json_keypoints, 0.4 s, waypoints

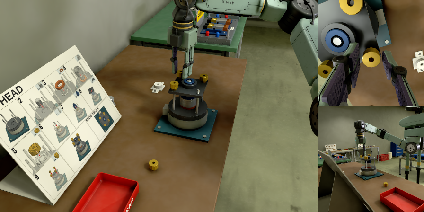R 683 -186 183, 0 0 -100, 95 -31 0, 36. Base. Camera 451 713 643, 28 -79 -55, -95 -32 -1
{"arm": {"points": [683.2, -185.9, 303.0, 656.7, -176.9, 182.9, 710.1, -194.3, 183.0]}, "base": [0.0, 0.0, 0.000]}

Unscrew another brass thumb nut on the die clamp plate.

{"arm": {"points": [682.2, -185.8, 303.7, 670.5, -171.1, 183.7, 694.5, -200.8, 183.8]}, "base": [-0.1, -0.1, 0.000]}
